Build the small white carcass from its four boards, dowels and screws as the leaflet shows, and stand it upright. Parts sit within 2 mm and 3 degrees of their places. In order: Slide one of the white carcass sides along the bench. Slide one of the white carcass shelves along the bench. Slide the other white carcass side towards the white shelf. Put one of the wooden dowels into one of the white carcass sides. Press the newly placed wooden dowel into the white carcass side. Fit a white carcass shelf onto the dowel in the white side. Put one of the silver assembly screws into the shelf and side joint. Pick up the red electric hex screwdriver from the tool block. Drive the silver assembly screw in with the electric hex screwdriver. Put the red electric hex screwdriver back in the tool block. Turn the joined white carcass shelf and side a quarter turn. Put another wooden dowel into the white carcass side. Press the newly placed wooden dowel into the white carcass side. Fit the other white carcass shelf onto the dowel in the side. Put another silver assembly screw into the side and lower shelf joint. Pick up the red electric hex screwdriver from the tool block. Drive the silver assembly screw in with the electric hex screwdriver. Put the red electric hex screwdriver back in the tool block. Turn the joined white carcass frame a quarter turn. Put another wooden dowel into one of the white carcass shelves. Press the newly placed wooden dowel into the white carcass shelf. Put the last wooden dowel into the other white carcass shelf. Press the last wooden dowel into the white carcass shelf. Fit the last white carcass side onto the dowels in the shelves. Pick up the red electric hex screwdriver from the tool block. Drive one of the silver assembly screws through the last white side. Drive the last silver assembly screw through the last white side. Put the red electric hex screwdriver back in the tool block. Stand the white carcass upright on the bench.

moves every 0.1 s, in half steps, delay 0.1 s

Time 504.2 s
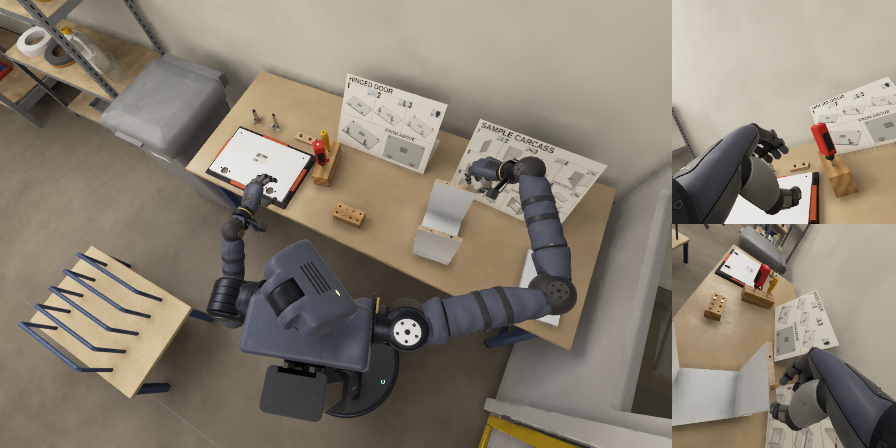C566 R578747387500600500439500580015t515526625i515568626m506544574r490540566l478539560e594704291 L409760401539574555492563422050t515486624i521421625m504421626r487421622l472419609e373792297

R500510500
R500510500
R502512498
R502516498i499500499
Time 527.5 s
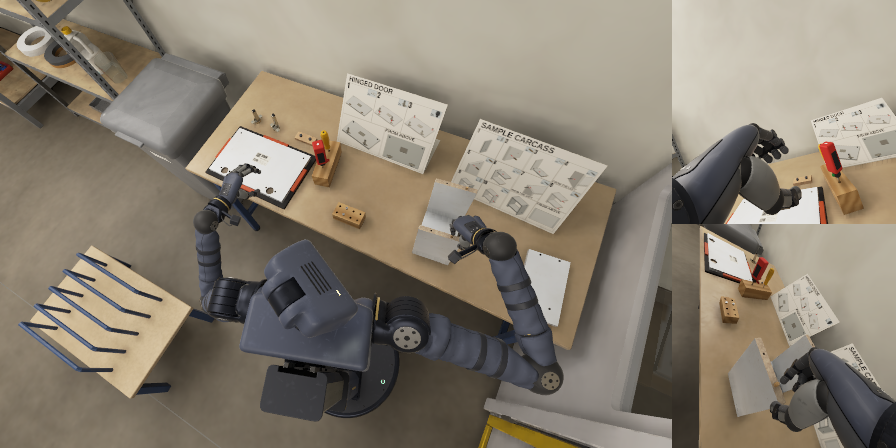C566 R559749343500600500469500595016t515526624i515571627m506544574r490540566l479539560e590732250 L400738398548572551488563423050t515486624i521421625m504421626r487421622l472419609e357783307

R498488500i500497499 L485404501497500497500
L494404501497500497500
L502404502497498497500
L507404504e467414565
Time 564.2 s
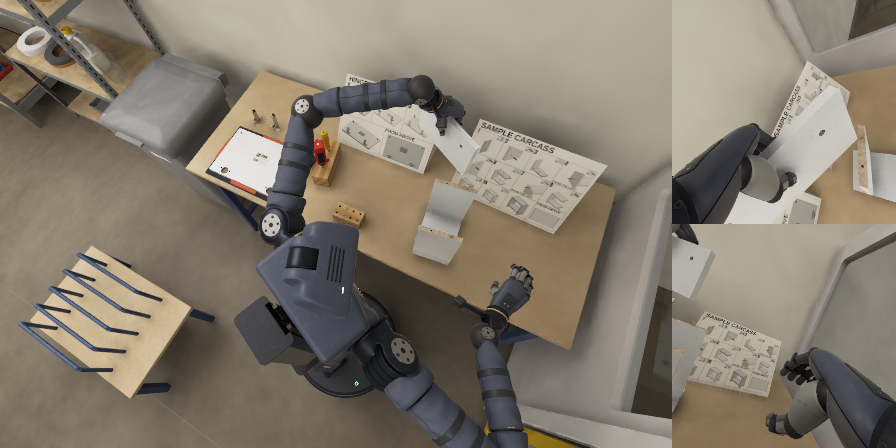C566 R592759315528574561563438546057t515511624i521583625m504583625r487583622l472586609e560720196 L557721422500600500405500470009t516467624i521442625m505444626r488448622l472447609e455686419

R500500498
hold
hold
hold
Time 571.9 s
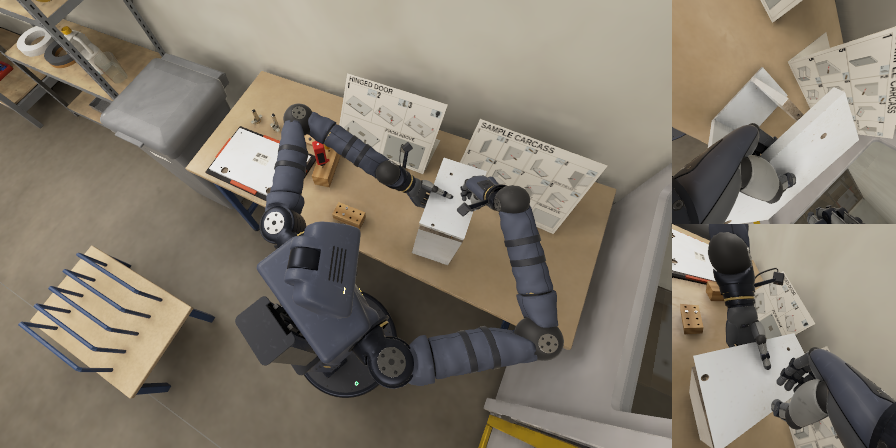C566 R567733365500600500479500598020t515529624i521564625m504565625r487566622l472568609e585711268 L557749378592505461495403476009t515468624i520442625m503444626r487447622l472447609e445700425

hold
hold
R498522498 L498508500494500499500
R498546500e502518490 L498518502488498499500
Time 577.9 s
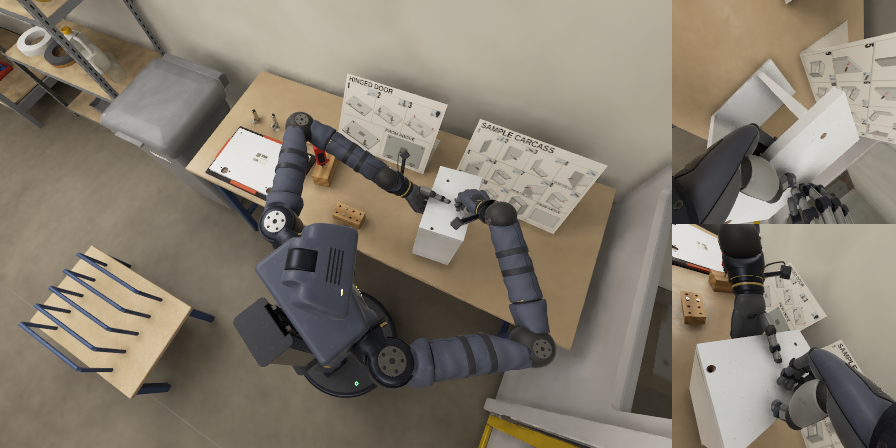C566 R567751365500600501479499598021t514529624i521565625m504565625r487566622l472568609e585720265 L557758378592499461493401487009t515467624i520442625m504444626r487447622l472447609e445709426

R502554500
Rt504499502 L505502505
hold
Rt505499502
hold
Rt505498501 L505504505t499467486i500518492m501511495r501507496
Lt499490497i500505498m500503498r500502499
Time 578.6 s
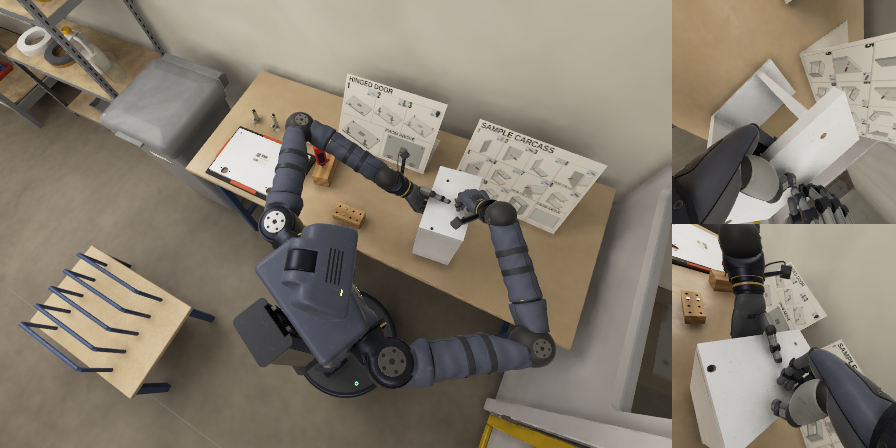C566 R567751365500600501479499598020t515530625i521565626m504565625r487566622l472568609e585720265 L557758378592499461493401487009t515467624i520442625m504444626r487447622l472447609e445709426

Lt500501500i499499500m500499500r500499500l500499500
Lt499502500i498498500m500498500r500497500l500497500
Rt505498501 Lt499503500i499497500m500497500r500497500l500496500
Rt505497501 Lt499503500i500496500m500495500r500495500l500494500
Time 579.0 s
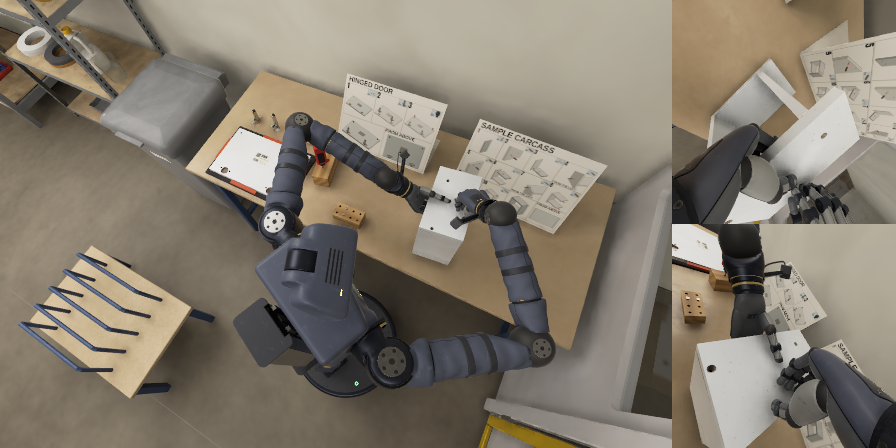C566 R567751365500600501479499598020t514530625i521565626m504565625r487566622l472568609e585720265 L556758378592498461493401487014t516470625i521440625m503442626r487445622l473446609e444709426

Ri501501500 Lt500509500i500486500m500485499r500487500l500486500
Lt500515500i500481500m501480499r501484500l498479501
Rt506497501 Li500487500r501487500l500482500
Ri500501500 Lt500507500m500493500r500488500l501488500
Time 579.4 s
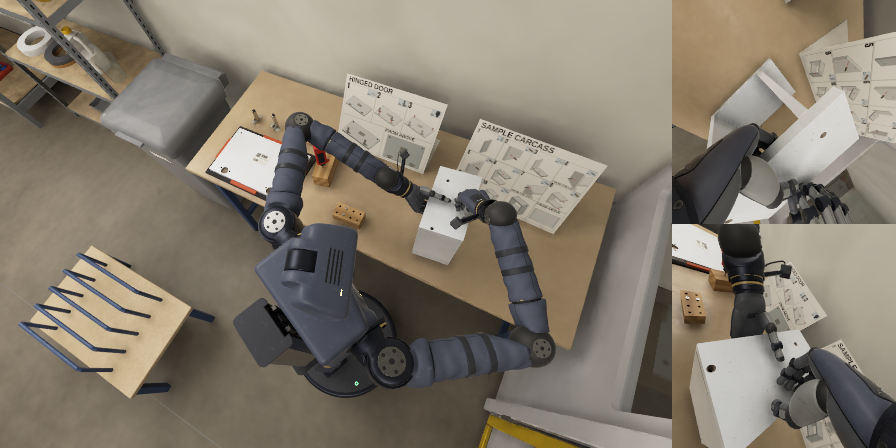C566 R567751365501600501479499598020t515529624i521565625m504565625r487566622l472568609e585720265 L556758378592498461493401487036t515479625i520426625m503428625r487432622l472430610e444709426

hold
hold
hold
hold
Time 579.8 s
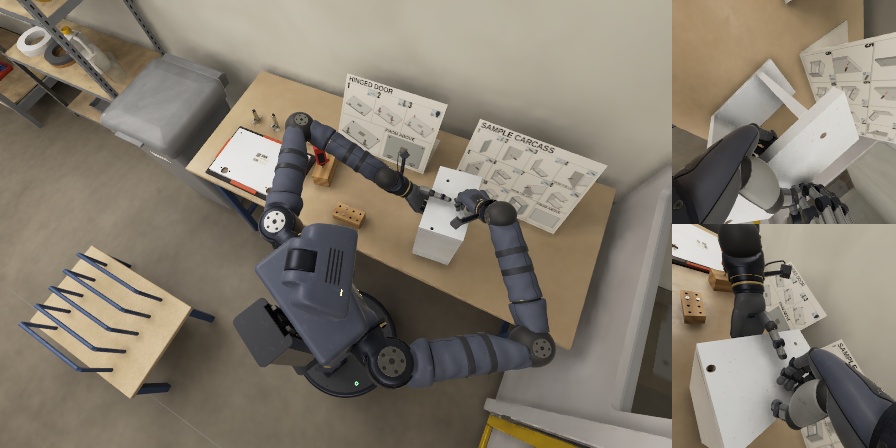C566 R567751365500600501479499598021t515529624i521565625m504564625r487566622l472568609e585720265 L556758378592498461493401487050t515486625i520421625m504421625r487420622l473418610e444709426

hold
Ri499501501
hold
Rt506497502
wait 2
Ri500501500
L507506506
L510508508500500502500
Rt507496501 L512508511
hold
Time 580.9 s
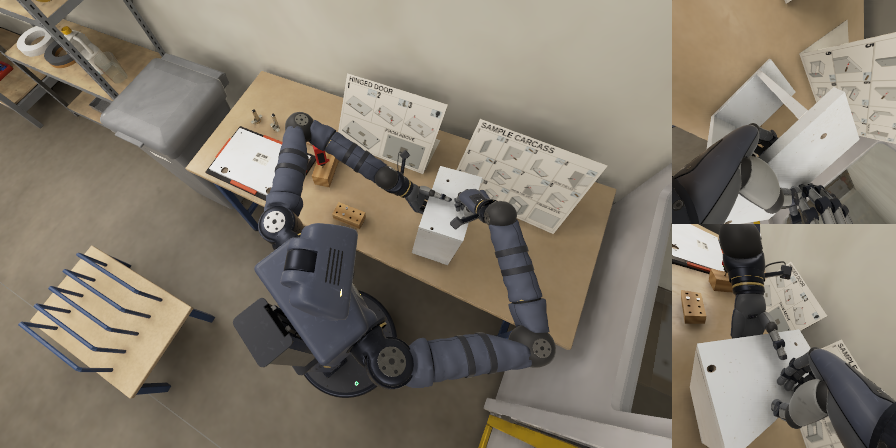C566 R567751365501600501479499598020t515530624i521565625m504564625r487566622l472568609e585720266 L557758379592499461493401487050t515486625i520421625m504421625r487420622l473418610e445709426

hold
hold
R502542498 L494504507
R502530498 L481502510
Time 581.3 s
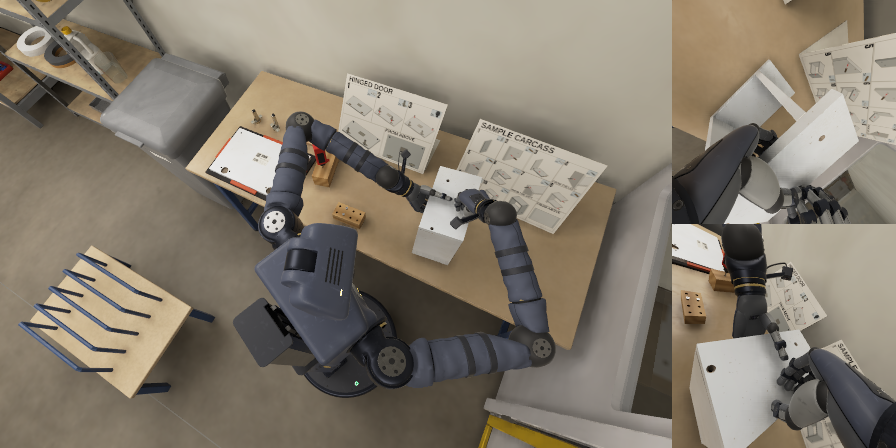C566 R567751365500600501478499598021t515529624i521565625m504564625r487566622l472568609e585720266 L557758379592499461493401487050t515486625i520421625m504421625r487420622l473418610e445709426

R502512500t507496502 L470502516
R500490500 L458500522t500503500i501496500m500496500r500496500l500497500
R498464500 L439500527t500507500i501492500m500492500r500492500l500495500e434482500
R498442500t498501500 L423502532502500500500e419482497
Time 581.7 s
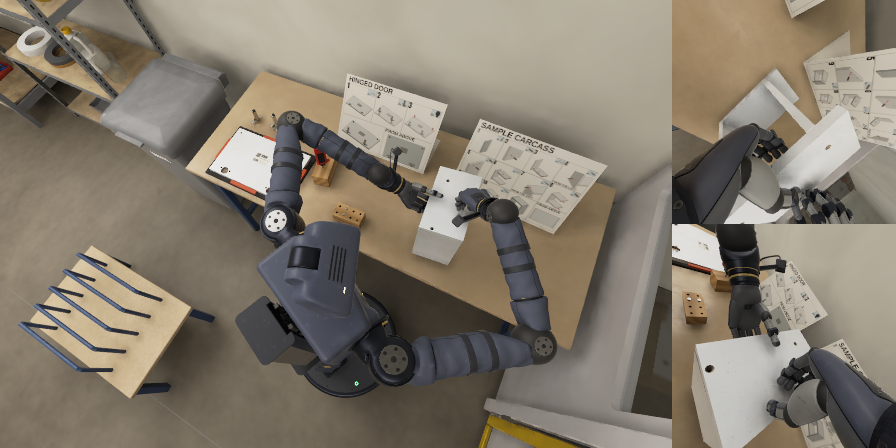C566 R567750366499600499478501598024t521526626i521565626m504564625r487566622l472568609e585720266 L549759383592499461494401487053t515487625i521419625m504419625r487418622l473416610e437708427

R497458497t495503499i500499500 L417508535510494502500i500496500l500498500e407504494
Rt494503499 L416516539521488505500l500497500e406518490
L417518543529486508500
Rt498501499 L416514547532488511500
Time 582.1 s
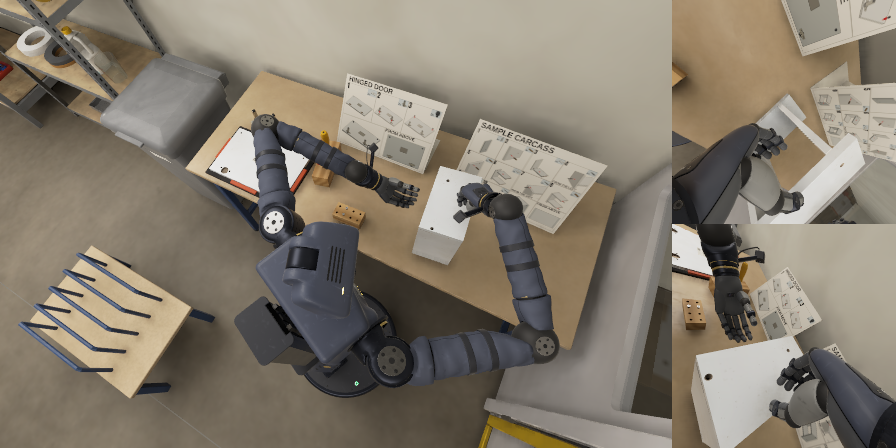C566 R566743365499600500479500598021t516528625i521565626m504564625r487566622l472568609e585716266 L530761391594506467497403476064t515493625i521413625m503413625r487413622l472411609e417708425

L413506551531490515500
L410496556529492519500
L411490558526496522500
L413486561523500524500
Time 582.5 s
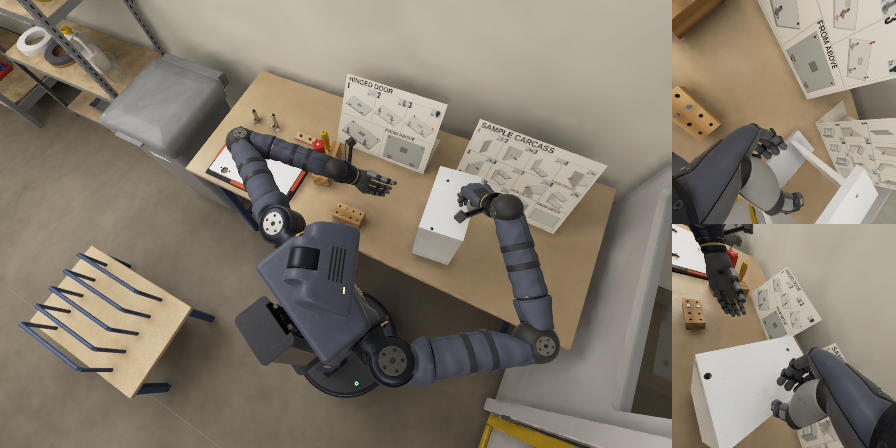C566 R567743365499600500479500598021t515529624i521564626m504564625r487566622l472568609e585716266 L511762403594524477511411455065t515493625i521413625m503413625r487413622l473412610e395712418

L417480562521504525500
L419476562521506527500
L423474563520508529500
R500500500 L427472562520510531500
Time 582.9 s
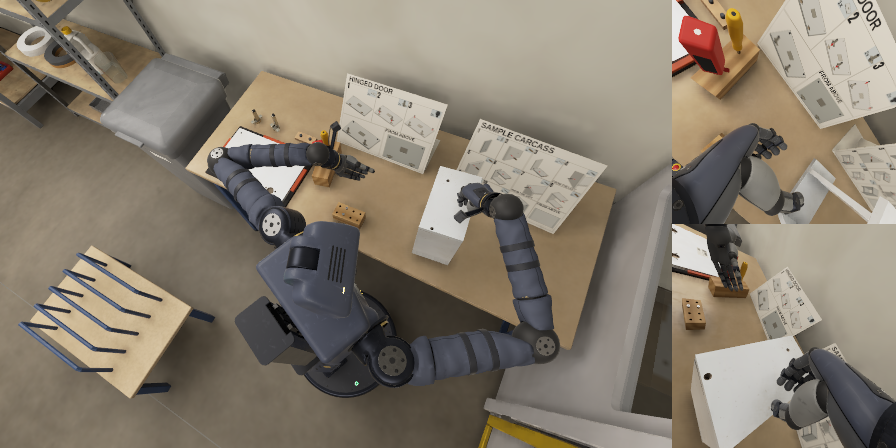C566 R567743365499600500479500598021t515529624i521564626m504564625r487566622l472568609e585716266 L492758416587545479526423441065t515493625i521413625m504413625r487412622l473412610e379720406

L434472559520512531500
L440474559518514531500
L447476554518516531500
L454478549518516531500
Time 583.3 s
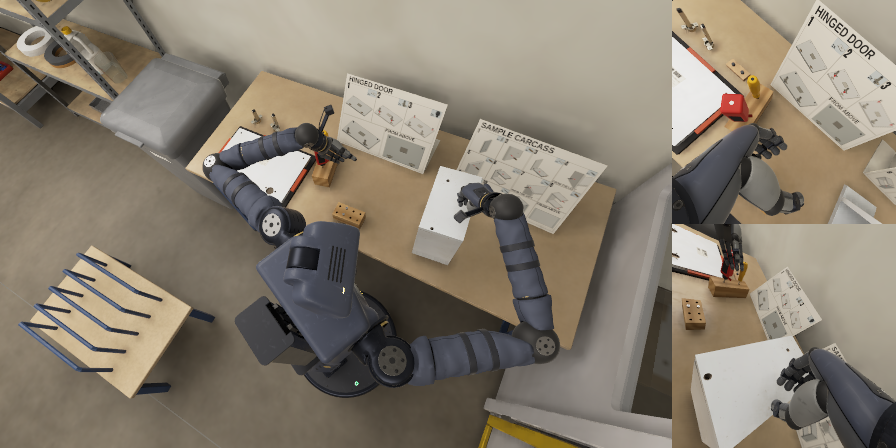C566 R567743365499600500479500598021t515529624i521564626m504564625r487566622l472568609e585716266 L477753429572566479535439429065t515493625i521413625m504413625r487412622l473412610e374722402

L461480547518516531500
L466484544516516530500
L469488538516516530500
L474492535518516531500
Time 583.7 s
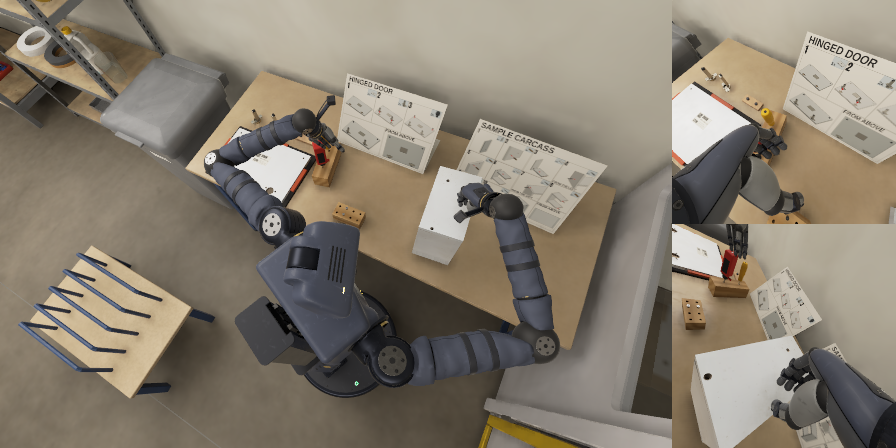C566 R567743365499600500479500598021t515529624i521564626m504564625r487566622l472568609e585716266 L467750439552583481537457417065t515493625i521413625m504413625r487412622l473412610e376720404

L477496530518516529500
L478500526516516528500
L478506524516516530500
L479510522518518531500
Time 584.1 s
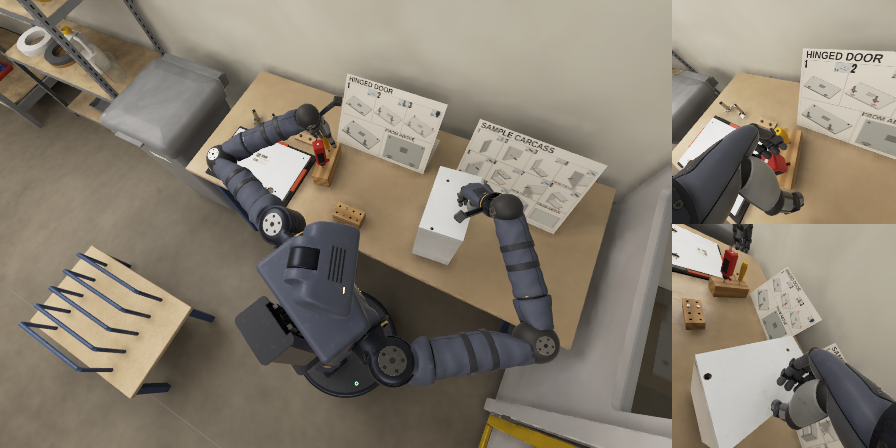C566 R567743365499600500479500598021t515529624i521564626m504564625r487566622l472568609e585716266 L461750445530594487534477409065t515493625i521413625m504413625r487412622l473412610e379717406

L476516517516516530500
L468522514514514530500
L461526512510512527500
L457524509507510522500
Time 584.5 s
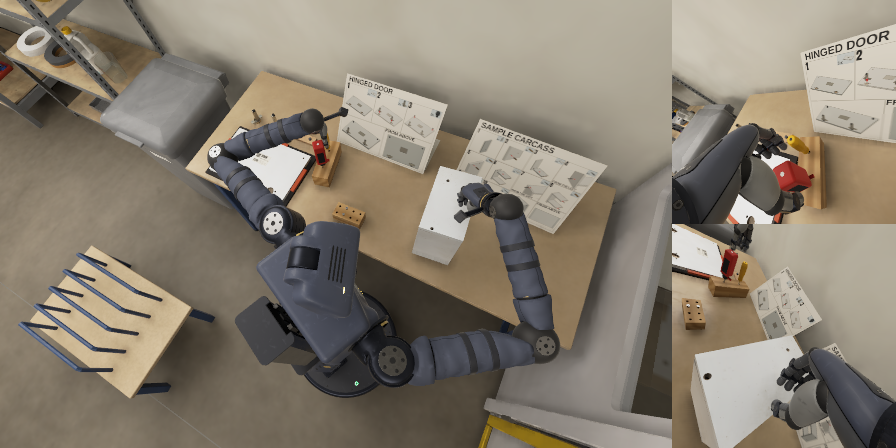C566 R567743365499600500479500598021t515529624i521564626m504564625r487566622l472568609e585716266 L454754450506600495525494403065t515493625i521413625m504413625r487412622l473412610e380717407

L470514506505506513500
hold
hold
hold
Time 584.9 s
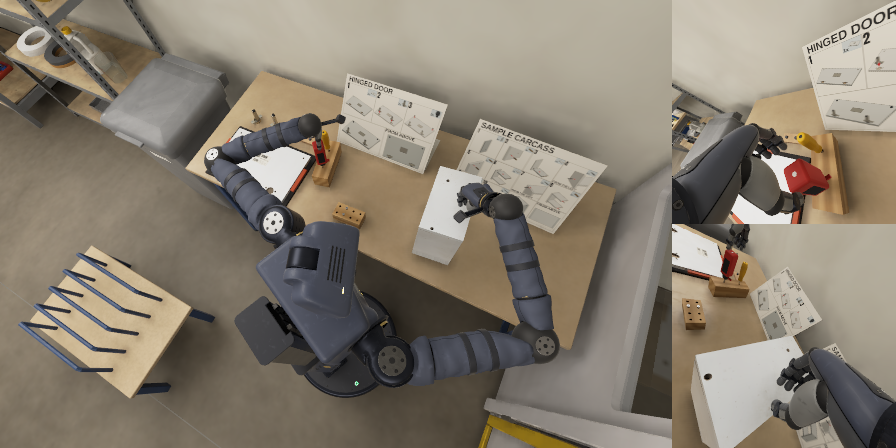C566 R567743365499600500479500598021t515529624i521564626m504564625r487566622l472568609e585716266 L448756451498600498522499402065t515493625i521413625m504413625r487412622l473412610e377717405

hold
hold
L497498497e500506498
L495496495e499512496
L497496495e498506498
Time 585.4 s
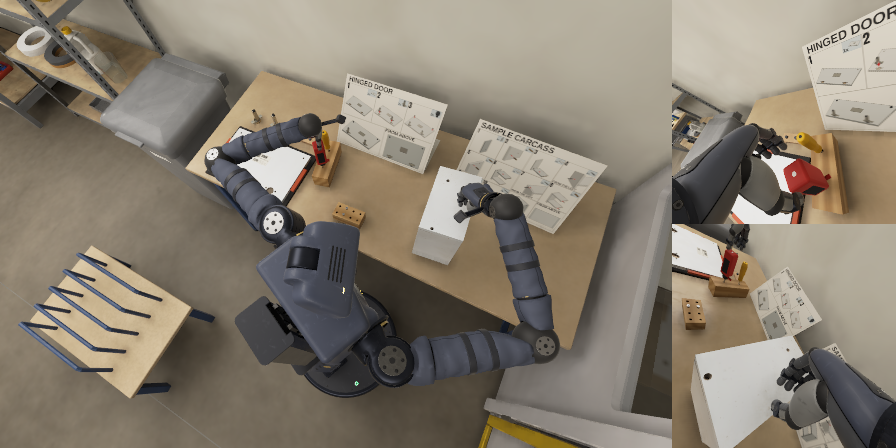C566 R567743365499600500479500598021t515529624i521564626m504564625r487566622l472568609e585716266 L448756451498600498522499403065t515493625i521413625m504413625r487412622l473412610e377718405

hold
hold
hold
L500522498500498500500
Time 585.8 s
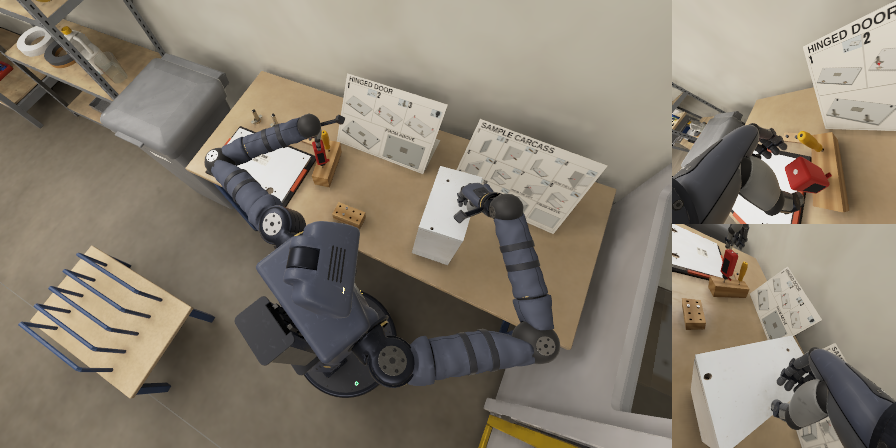C566 R567743365499600500479500598021t515529624i521564626m504564625r487566622l472568609e585716266 L448756450498600498522499403065t515493625i521413625m504413625r487412622l473412610e377719405

L500546498
L498556498502498500500
L498554500
L498550498500500500500
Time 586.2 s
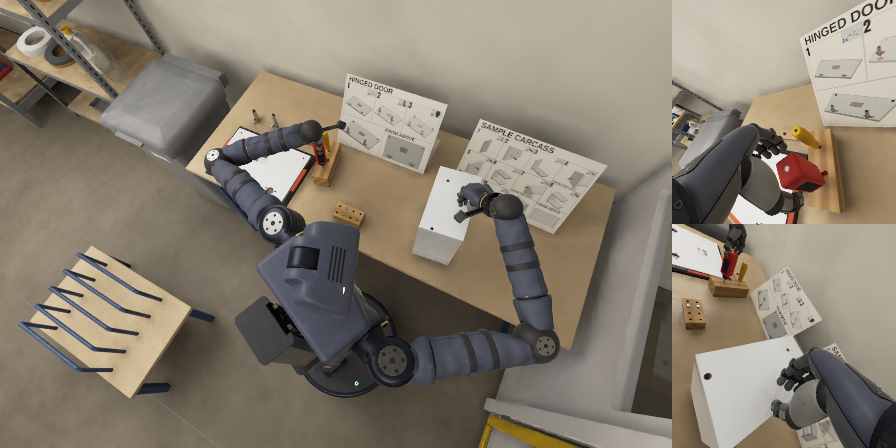C566 R567743365499600500479500598021t515529624i521564626m504564625r487566622l472568609e585716266 L448764450498600499523499403065t515493625i521413625m504413625r487412622l473412610e377719404

L500546498
L500538500
L498532500
L500526500
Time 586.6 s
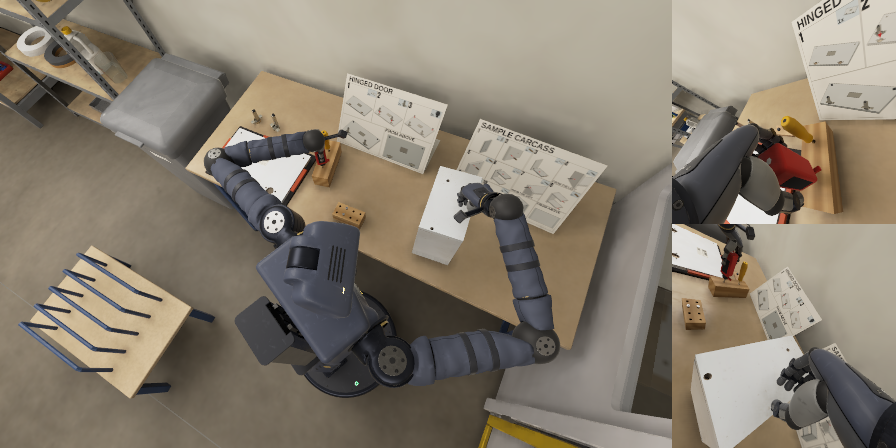C566 R567743365499600500479500598021t515529624i521564626m504564625r487566622l472568609e585716266 L448774450498600499523499403065t515493625i521413625m504413625r487412622l473412610e377718404

L498524498
hold
L500502500
L500500500
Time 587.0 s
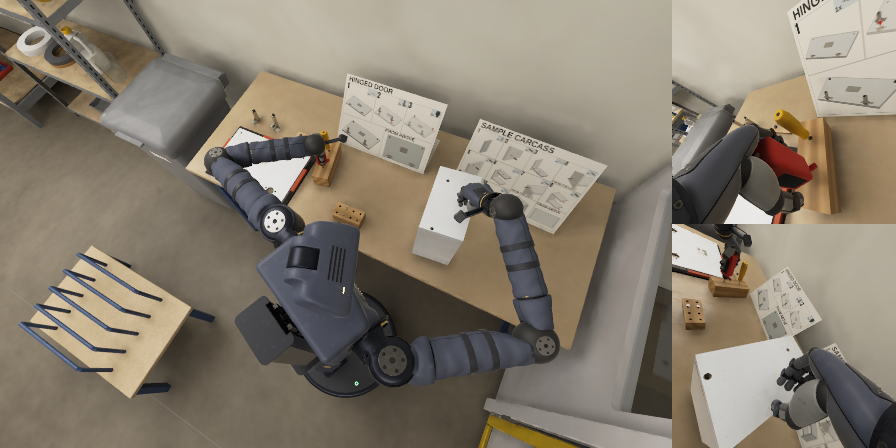C566 R567743365499600500479500598021t515529624i521564626m504564625r487566622l472568609e585716266 L448779449498600499523499403065t515493625i521413625m504413625r487412622l473412610e377718405

hold
Lt500497500i500504500m500504500r500504500l500501500
Lt500496500i500505500m500505500r500505500l500502500
Lt500496500i500505500m500505500r500505500l499501499
Lt500496500i500505500m500505500r500505500l499498499
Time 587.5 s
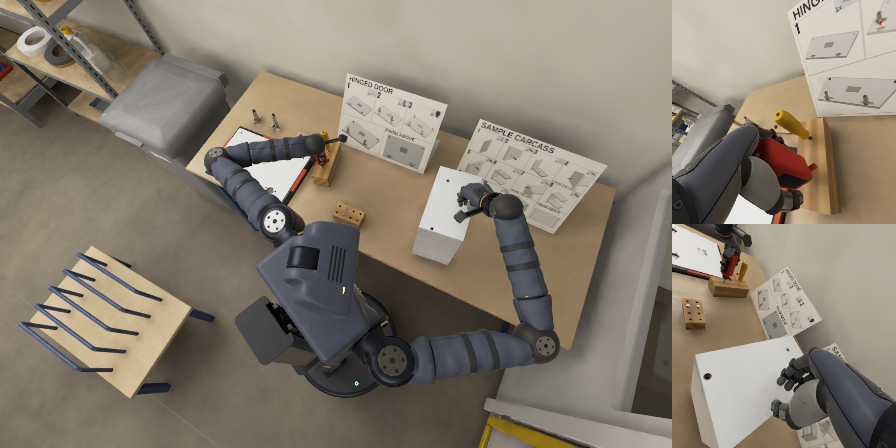C566 R567743365499600500479500598021t515529624i521564626m504564625r487566622l472568609e585716266 L448779450498600499523499403058t515490625i521417625m504417625r487416622l474417611e377718405

Lt500496500i500505500m500505500r500505500l499497498
Lt500496500i500505500m500505500r500505500l499496498
Lt500496500i500505500m500505500r500505500l499492498
Lt500496500i500505500m500505500r500505500
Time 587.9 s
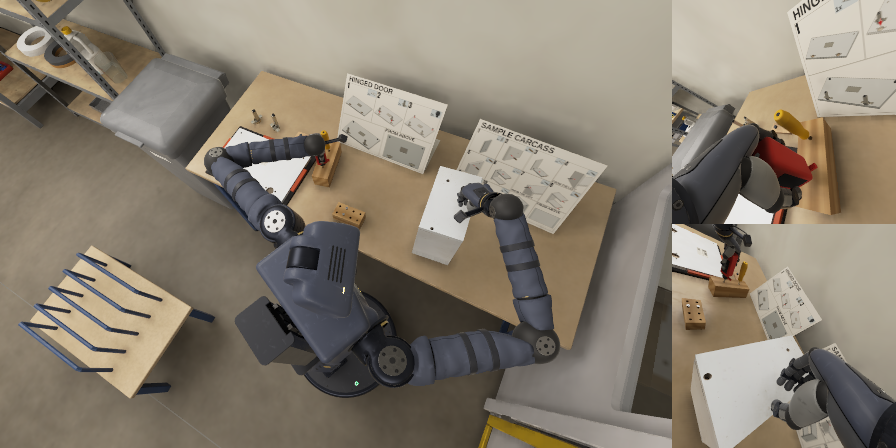C566 R567743365499600500479500598021t515529624i521564626m504564625r487566622l472568609e585716266 L448779450498600499523499403047t515485625i521423626m504423625r487422622l473417611e377718405

Lt500496500i500505500m500505500r500505500
Lt500495500i500506500m500505500r500505500
Li500501500m500501500r500505500
Lt501482496i500509498m501505498r500505500
